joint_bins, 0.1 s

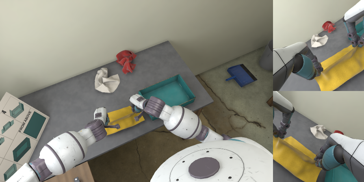R joints 35 25 -26 122 10 -84 38, 633 -111 838, 6 10 -99, 100 -1 6, 0, tips 19 54 153, 30 62 155, 6 61 155. L joints 100 46 -106 116 29 -52 81, 659 67 838, 3 -11 -99, -96 27 -6, 0, tips 16 -54 152, 30 -60 154, 6 -66 156. Torso joints 483. Base. Camera 112 144 2007, 46 -24 -85, -51 -86 -4

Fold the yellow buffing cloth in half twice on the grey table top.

132 126 129 122 133 124 126 0 128 128 128 128 128 128 128 128 128 130 124 127 120 142 132 120 0 128 128 128 128 128 128 128 128 128 128 128 128 128
